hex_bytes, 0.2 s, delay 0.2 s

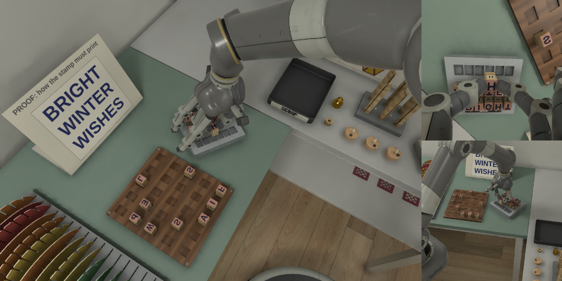R 39 668 423, -6 100 -3, -90 -7 -43, 12, tips 0 -20 175, 30 103 173, 0 16 177, -30 94 176. Camera 749, 4 87 49, 100 -5 0

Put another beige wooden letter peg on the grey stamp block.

80B7F48867D27FF7FDFFF800800800800800800800800800800800800
